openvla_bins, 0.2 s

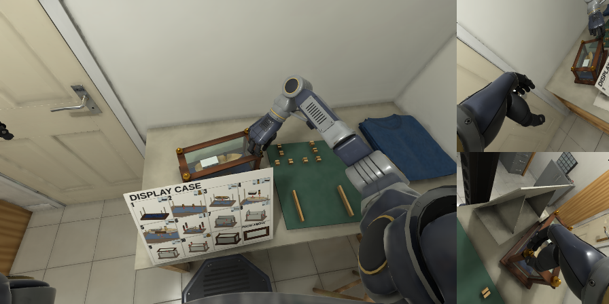R 115 -6 712, 0 55 84, -82 48 -31, 17, tips 15 31 125, 24 62 126, 6 64 126, -10 40 66, -21 39 59. L -458 0 380, 8 38 92, -36 87 -33, 66, tips 15 -6 125, 21 -87 125, 4 -87 125, -12 -88 122, -27 -89 109. Base. Head -9 56. Camera 1577, 0 -55 -83

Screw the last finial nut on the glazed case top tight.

128 130 132 128 109 102 32 129 129 127 128 128 127 128 127 127 128 128 128 128 128 128 127 128 128 128 128 128 175 128 128 128 128 128 128 128 128 128 128 128 128 128 128 128 128 128 128 128 128
